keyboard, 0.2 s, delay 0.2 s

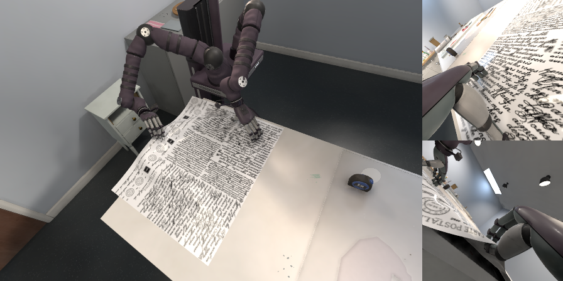R -366 801 620, 35 58 -73, 54 -76 -35, 0, tips 16 37 140, 22 47 141, 5 43 141, -12 43 136, -27 45 121. L 48 860 650, 1 100 -2, -53 2 85, 114, tips 15 48 120, 21 -133 123, 4 -133 123, -12 -134 119, -31 -134 100. Camera 1754, -11 81 57, 99 13 0

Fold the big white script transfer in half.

R> d4 r6 s3 i3 j4
